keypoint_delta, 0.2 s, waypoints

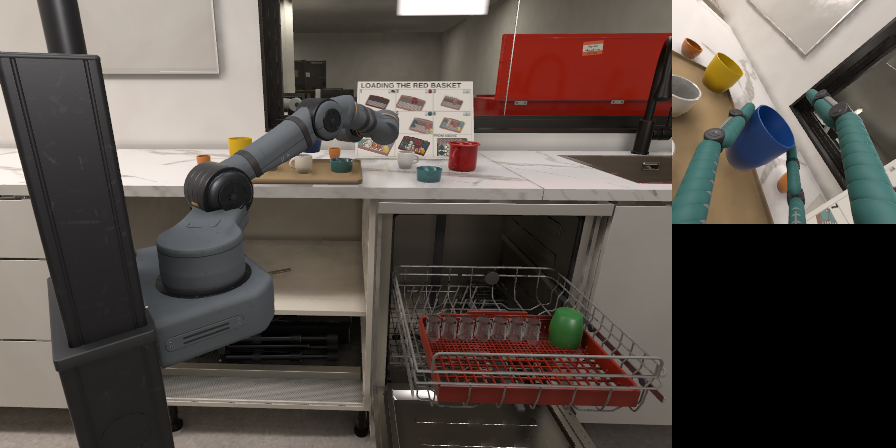R -83 110 1311, -72 0 69, 0 -100 0, 88. Base. Camera 958, 0 33 94, 100 0 0

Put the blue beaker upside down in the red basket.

R496494499501463500501541501 B500500500
